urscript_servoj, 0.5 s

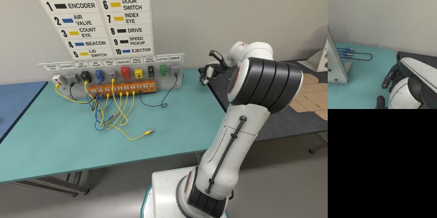R joints 31 19 89 16 61 -40, 656 -196 910, -6 40 -91, 96 -24 -17, 10, tips 25 44 155, 25 89 156, 9 62 105, -14 57 94, -31 55 85. Torso joints 346. Base. Head -8 49. Camera 19 145 1410, 65 -9 -75, -14 -99 0
servoj([0.5404, 0.3372, 1.5588, 0.2767, 1.0695, -0.6993])
rq_move(237)
set_thumb([0.025, 0.044, 0.155])
set_index([0.025, 0.089, 0.156])
set_middle([0.009, 0.062, 0.105])
set_ring([-0.014, 0.057, 0.094])
set_little([-0.031, 0.055, 0.085])
set_torso([0.346])
set_base([0.000, 0.000, 0.0000])
set_head([-0.1355, 0.8489])

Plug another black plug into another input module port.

servoj([0.4996, 0.5776, 1.2233, 0.2997, 1.2569, -0.9750])
set_thumb([0.024, 0.044, 0.154])
set_middle([0.009, 0.062, 0.106])
set_little([-0.030, 0.055, 0.085])
set_head([-0.1330, 0.8487])
